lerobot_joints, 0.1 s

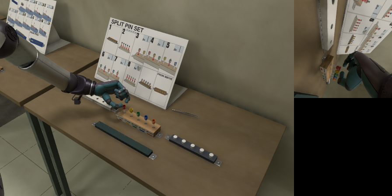R joints -53 93 -19 52 113 -60 -117, 624 239 69, 24 -89 -39, 97 26 0, 8, tips 18 31 106, 18 63 108, 6 45 73, -10 40 66, -22 40 59. Torso joints 838. Base. Camera 181 -442 725, 50 62 -61, 78 -63 0
{"j1.pos": -53.1, "j2.pos": 92.9, "j3.pos": -19.4, "j4.pos": 52.0, "j5.pos": 113.3, "j6.pos": -60.1, "j7.pos": -116.9, "grip.pos": 9, "thumb_x.pos": 17.5, "thumb_y.pos": 30.7, "thumb_z.pos": 106.2, "index_x.pos": 18.1, "index_y.pos": 63.4, "index_z.pos": 107.6, "middle_x.pos": 6.2, "middle_y.pos": 44.7, "middle_z.pos": 72.7, "ring_x.pos": -9.6, "ring_y.pos": 40.5, "ring_z.pos": 65.6, "little_x.pos": -21.8, "little_y.pos": 40.1, "little_z.pos": 58.6, "t1.pos": 837.6, "forward.pos": 0.0, "left.pos": 0.0, "turn_left.pos": 0.0}

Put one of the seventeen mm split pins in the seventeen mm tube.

{"j1.pos": -53.2, "j2.pos": 92.3, "j3.pos": -19.5, "j4.pos": 53.2, "j5.pos": 113.2, "j6.pos": -59.6, "j7.pos": -116.2, "grip.pos": 9, "thumb_x.pos": 17.6, "thumb_y.pos": 30.5, "thumb_z.pos": 106.2, "index_x.pos": 18.2, "index_y.pos": 63.2, "index_z.pos": 107.5, "middle_x.pos": 6.2, "middle_y.pos": 43.7, "middle_z.pos": 73.6, "ring_x.pos": -9.7, "ring_y.pos": 40.4, "ring_z.pos": 65.8, "little_x.pos": -20.8, "little_y.pos": 39.2, "little_z.pos": 59.5, "t1.pos": 837.7, "forward.pos": -0.2, "left.pos": 0.0, "turn_left.pos": 0.0}
